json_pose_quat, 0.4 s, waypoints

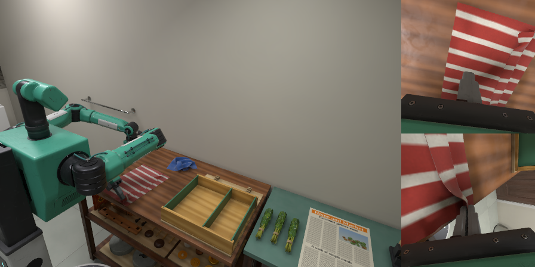R 348 -76 32, -5 -71 -71, -4 -71 71, 2. L 572 51 133, 0 0 -100, -1 -100 0, 0. Base. Camera -352 -928 912, 80 43 -41, 50 -87 5
{"right": {"position": [0.348, -0.076, 0.032], "rotation": [0.382, 0.923, -0.029, -0.013], "gripper": 0.002}, "left": {"position": [0.572, 0.051, 0.133], "rotation": [0.001, 1.000, -0.004, 0.002], "gripper": 0.000}, "base": [0.000, 0.000, 0.000]}

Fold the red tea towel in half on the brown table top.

{"right": {"position": [0.348, -0.079, 0.034], "rotation": [0.339, 0.940, -0.030, -0.010], "gripper": 0.000}, "left": {"rotation": [0.000, 1.000, -0.004, 0.001]}}
